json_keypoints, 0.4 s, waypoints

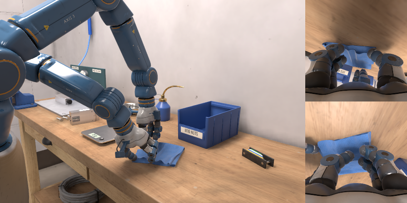R 382 -494 53, 0 -7 -100, 87 -50 3, 8, tips 0 -15 114, 15 15 116, -15 15 116. L 271 -475 33, 32 -39 -86, 34 90 -28, 45, tips 0 35 116, 15 -33 117, -15 -33 117. Camera -481 -541 385, 97 4 -23, 4 -100 0
{"right": {"points": [382.8, -485.5, 173.1, 370.0, -487.1, 53.0, 394.4, -501.2, 53.9], "thumb": [0.0, -15.4, 114.0], "index": [15.2, 15.4, 115.6], "middle": [-15.0, 15.3, 115.8]}, "left": {"points": [232.4, -428.4, 136.2, 282.2, -445.6, 23.6, 260.3, -504.3, 41.7], "thumb": [0.0, 35.1, 115.9], "index": [15.0, -32.8, 117.5], "middle": [-14.8, -32.8, 117.1]}}

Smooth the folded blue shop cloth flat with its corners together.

{"right": {"points": [380.8, -514.9, 179.0, 370.3, -505.2, 59.0, 389.4, -525.2, 58.9], "thumb": [0.0, -17.8, 115.3], "index": [15.2, 17.8, 116.8], "middle": [-15.0, 16.5, 116.9]}, "left": {"points": [233.3, -427.9, 132.7, 283.8, -442.9, 19.2, 260.1, -506.4, 39.1], "thumb": [0.0, 40.4, 117.0], "index": [14.9, -32.6, 117.4], "middle": [-14.8, -32.9, 117.1]}}
